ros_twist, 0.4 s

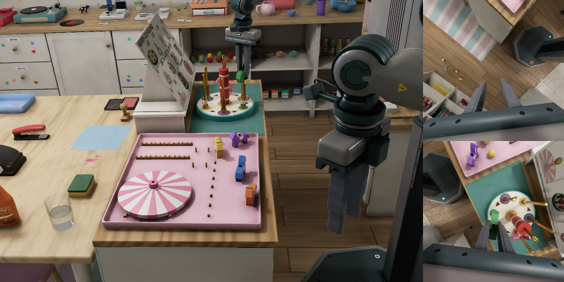R 384 -579 943, 1 0 -100, 76 -65 0, 20. L 396 472 1095, 0 0 -100, -78 -63 0, 42. Base. Camera 647 999 1570, -7 -86 -50, -99 11 -5

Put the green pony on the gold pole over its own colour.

right_twist: {linear: {x: -0.003, y: -0.004, z: -0.145}, angular: {x: 0.00, y: 0.00, z: 0.00}}
right_gripper: {position: 0.000}
left_twist: {linear: {x: -0.001, y: 0.001, z: 0.000}, angular: {x: 0.00, y: 0.00, z: 0.00}}
left_gripper: {position: 0.042}
cmd_vel: {linear: {x: 0.000, y: 0.000}, angular: {z: 0.000}}
